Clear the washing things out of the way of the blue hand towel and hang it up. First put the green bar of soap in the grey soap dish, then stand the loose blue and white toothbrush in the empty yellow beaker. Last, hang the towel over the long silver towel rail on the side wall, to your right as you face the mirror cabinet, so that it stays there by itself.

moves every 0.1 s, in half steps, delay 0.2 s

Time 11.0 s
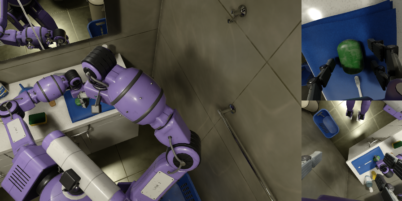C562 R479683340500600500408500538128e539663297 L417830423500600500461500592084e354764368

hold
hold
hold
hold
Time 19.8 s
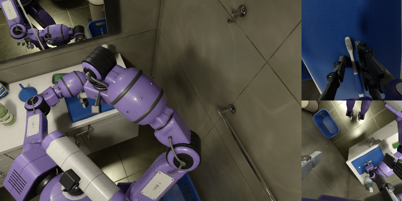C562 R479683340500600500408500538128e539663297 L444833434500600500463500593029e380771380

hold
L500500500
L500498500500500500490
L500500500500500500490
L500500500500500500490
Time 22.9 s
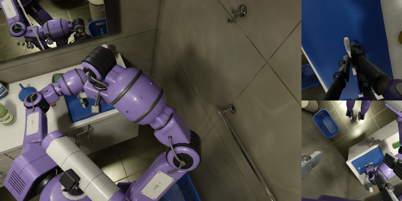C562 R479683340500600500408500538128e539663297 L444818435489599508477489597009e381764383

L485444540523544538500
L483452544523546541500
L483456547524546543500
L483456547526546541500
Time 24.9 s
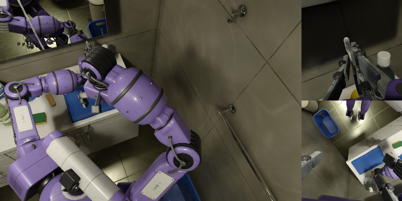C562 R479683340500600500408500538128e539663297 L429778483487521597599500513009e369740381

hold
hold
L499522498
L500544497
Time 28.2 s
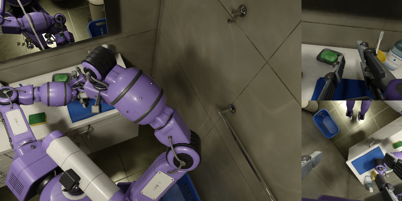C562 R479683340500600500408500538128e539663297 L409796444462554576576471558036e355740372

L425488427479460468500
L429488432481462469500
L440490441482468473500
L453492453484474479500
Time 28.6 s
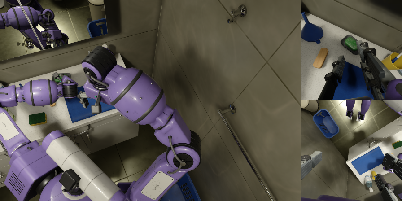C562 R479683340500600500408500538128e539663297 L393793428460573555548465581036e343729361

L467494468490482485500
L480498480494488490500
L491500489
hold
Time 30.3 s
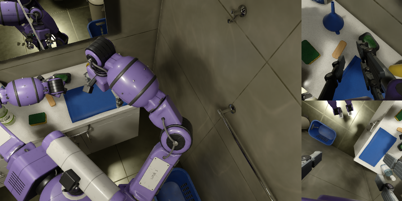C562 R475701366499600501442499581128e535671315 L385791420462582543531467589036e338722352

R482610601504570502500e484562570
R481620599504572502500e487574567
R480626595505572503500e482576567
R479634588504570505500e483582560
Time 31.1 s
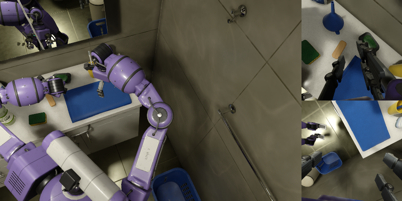C562 R466755406499600506544495590128e526704343 L385792420462582543531467589036e338722352

R471618539504554507500e483578526
R473614529504550507500e484576522
R474600522505544506500e488568516
R475588514504538507500e488560513
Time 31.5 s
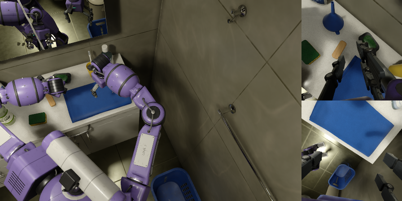C562 R460781415497600508578497563128e521722350 L385792420462582543531467589036e338721352

R478570511502532506500e488548508
R483554507504524505500e494540505
R487542503503516503500
R491522502501510502500
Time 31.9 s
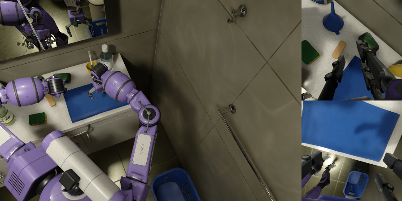C562 R455798418496599511591499542128e518733352 L385792420462582543531467589036e338722352

R496506501
hold
hold
hold
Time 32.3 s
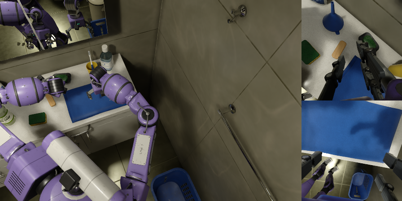C562 R454801418496599511593500538128e517735352 L385792420462582543531467589036e338722352

R496516511501500502476
R491534524503500503500
R485554537505500503500
R481566548508500503500
R480574550510500505500
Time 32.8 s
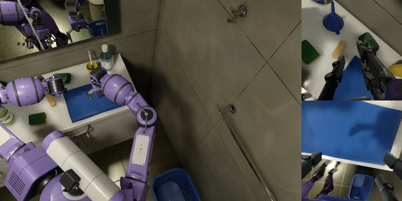C562 R453806421494599513593500538128e513740353 L385792420462582543531467589036e338722352

R482570543511500504500
R488566526
R495560512
R500548506
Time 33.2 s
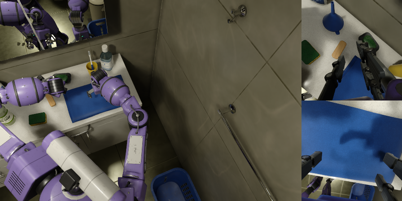C562 R449821431492598518593501538123e504749354 L385792420462582543531467589036e338722352

R501534502
R500518500
hold
hold
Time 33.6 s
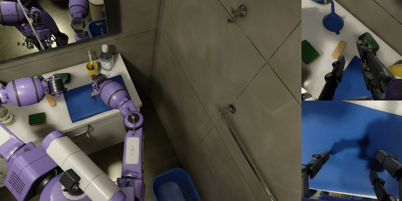C562 R449831432492598519593500538104e502754353 L385792420462582543531467589036e338722352

R500502500
R498506501
R497510503
R498512501
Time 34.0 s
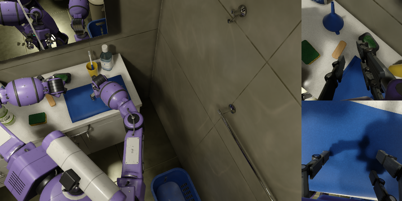C562 R449831432492598519593500538104e502754353 L385792420462582543531467589036e338722352

R500512503
R500508503
R498504501
R500504500
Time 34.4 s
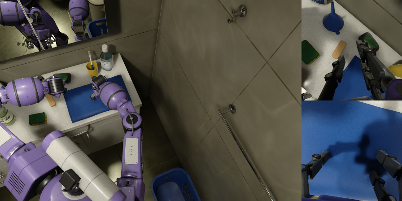C562 R448834432492598519593500538104e500756353 L385792420462582543531467589036e338722352

R500504500501500502490
R498504501501500502490
R500504503500500500490
R498506501500500500490 L500500500
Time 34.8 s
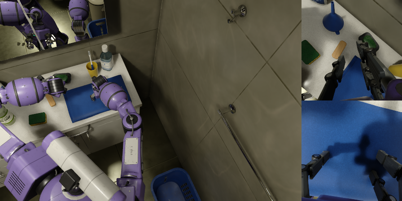C562 R448834432492598519593500538102e501756353 L385792420462582543531467589036e338722352

hold
hold
R497508500500498503490
R497508500500500503490
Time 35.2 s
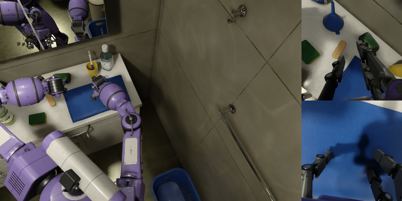C562 R448834433493598520593499537093e500756353 L385792420462582543531467589036e338722352

R497508500500500503493
hold
R499510498498500504490
R499508498498500504490
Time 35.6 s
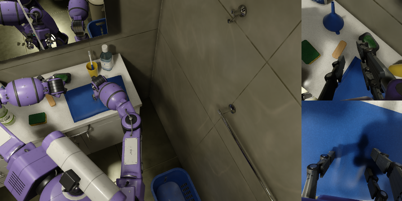C562 R448834433493598520592499538081e500756353 L385792420462582543531467589036e338722352

R497510500500500503494
hold
R496510498498500504490
R496510498500500506490
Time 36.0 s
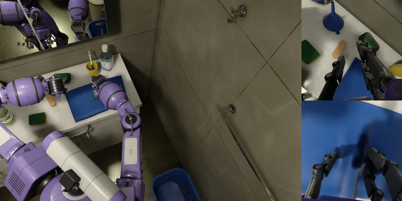C562 R449833433494598519592499538067e499755353 L385792420462582543531467589036e338722352

R497512497501500504494
R499512498
R496512498498502504490
R496510498498502504490
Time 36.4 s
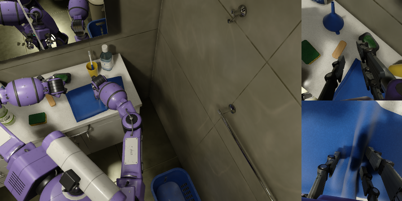C562 R449833433493598520592499538057e500755353 L385792420462582543531467589036e338722352

R496512498500500503494
hold
R496510498500500503490
R497510500498500504490
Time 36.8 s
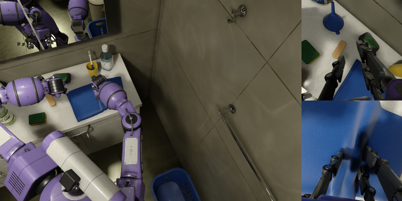C562 R449833433493598519593499538045e500755353 L385792420462582543531467589036e338722352

R499512498498500504494
R499510498
hold
hold
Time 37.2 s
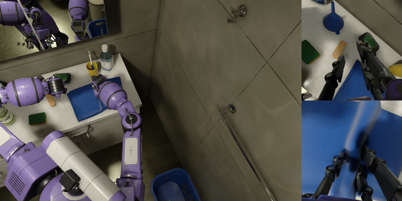C562 R449832433493598519592500538036e500755353 L385792420462582543531467589036e338722352

R499512498500500503490
R499512498500500503490
R496510498501500502493
hold
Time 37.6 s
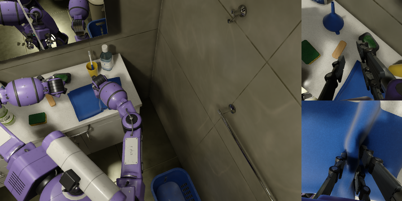C562 R449832433492598519592500538026e500755353 L385791420462582543531467589036e338722352

hold
hold
hold
hold
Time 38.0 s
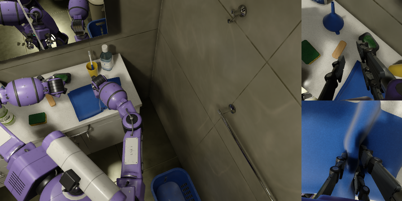C562 R448832433493598520592499538024e500755353 L385792420462582543531467589036e338722352

R499510498500502503490
R499510498500502503490
R499510498498500501490
R499510498498500501490
R499510498500500503490
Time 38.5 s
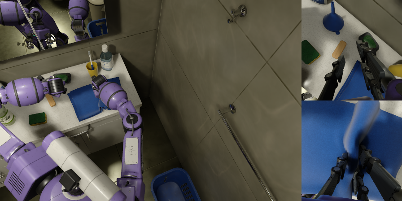C562 R448832433493598520593500538019e500755353 L385792420462582543531467589036e338722352

R499510498500500503490
R499510498498500501490
hold
hold
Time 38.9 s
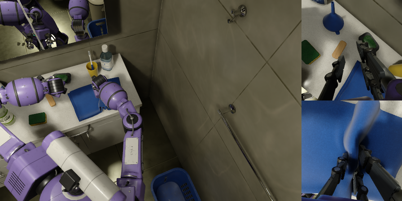C562 R449832432492598519592500538019e501755353 L385791420462582543531467589036e338722352

hold
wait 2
R500484497
R502462493
R505436490
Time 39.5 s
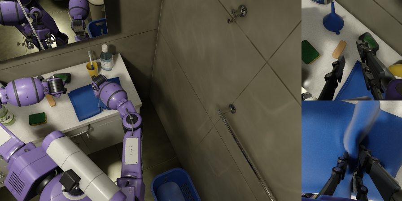C562 R448832432492598519592500538018e501754353 L385792420462582543531467589036e338722352

R507412486
R507396486
R508396485
R510396484
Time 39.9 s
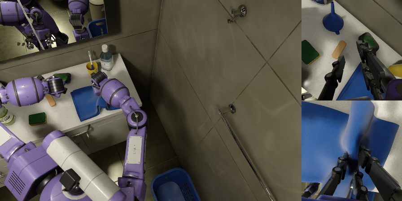C562 R450816430492598520593500538018e509744354 L385791420462582543531467589036e338722352

R515398481500500500500
R524400473502500499500
R535404467502500496500
R544412462503500495500
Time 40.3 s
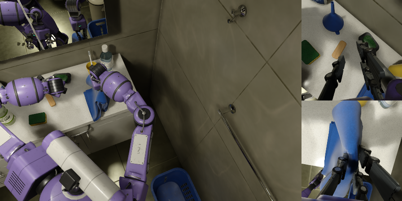C562 R452794426492598520592500538018e517731352 L385792420462582543531467589036e338722352

R552420457505500493500
R563430450505500493500
R568436448505500490500
R573442446506498489500
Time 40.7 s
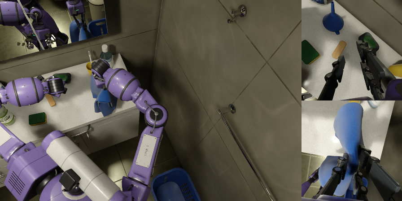C562 R462776417496597524592494538018e531720346 L385792420462582543531467589036e338722352

R573444446506498489500
R573446446505500490500
R573444446506500489500
R571444445506500489500
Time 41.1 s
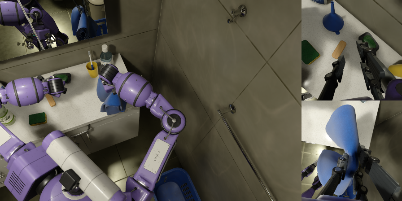C562 R478763405502595530591486538017e546712336 L385792420462582543531467589036e338722352

R573444444506500489500
R574444445506500489500
R574444445506500489500e548468431
R571444445506500489500e547470426
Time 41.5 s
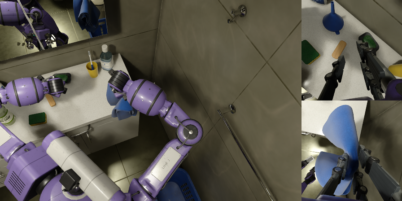C562 R494751393508593535590478538017e559706322 L385792420462582543531467589036e338722352

R571444445508500488500e541476429
R573442446508498488500e542480423
R574446445506500489500e538484422
R573446444506500489500e533486420
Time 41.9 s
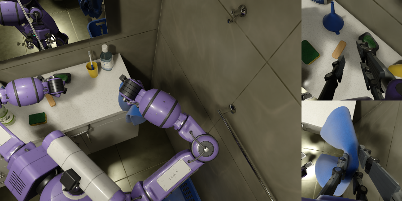C562 R510739381514590541588470537017e569701306 L385791420462582543531467589036e338722352

R573446444506500489500
R573448444508500491500
R573452441506500489500
R575454440506500489500
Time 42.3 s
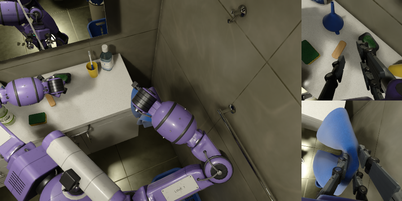C562 R526728369519587546585462535017e577699287 L385792420462582543531467589036e338722352

R575458440506500489500
R575460437506500489500
R574462435505500488500
R575466434504502489500
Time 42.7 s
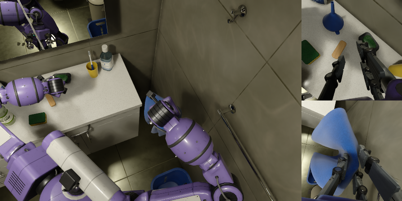C562 R542718355525583550582455534017e582702267 L385792420462582543531467589036e338722352

R575470434505502490500
R575472434505500490500
R575474431504500489500
R575476431504502489500
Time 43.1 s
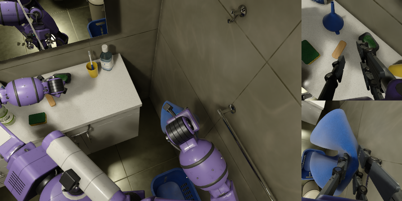C562 R559711341530579553579448532017e582706246 L385792420462582543531467589036e338722352

R575478431504502489500e484528421
R575478431502502490500
R572476431502502490500
R569480434502502490500
